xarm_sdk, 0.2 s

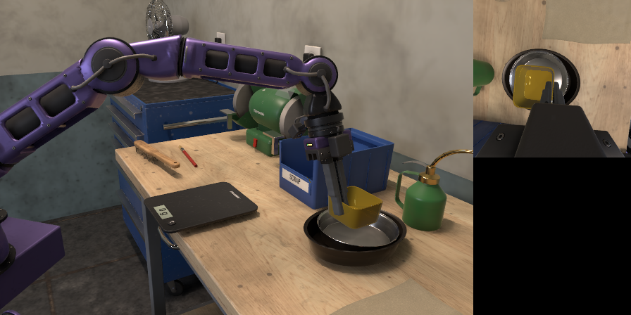R 681 223 88, 28 -19 -94, -69 -72 -6, 3. Camera 694 -479 444, -27 89 -36, 96 29 0
arm.set_servo_cartesian([680.7, 223.0, 87.9, -176.2, -19.3, -45.2])
arm.set_gripper_position(31)

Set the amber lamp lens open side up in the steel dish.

arm.set_servo_cartesian([689.1, 219.3, 88.9, -175.9, -19.4, -46.3])
arm.set_gripper_position(3)
